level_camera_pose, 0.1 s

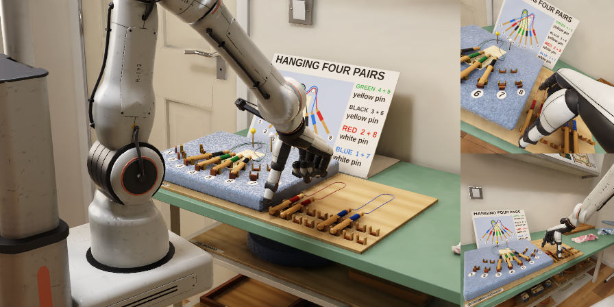R 136 647 1625, -15 98 12, 65 0 76, 96, tips 21 -14 176, 21 145 177, 9 62 106, -14 57 94, -30 55 85. Camera 713, 0 33 94, 100 0 0
R534662656485598512565500576096t500500500i500500500m500500500r500500500l500500500

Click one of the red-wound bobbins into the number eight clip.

R534663656485598513565500576096t500500499i500502500
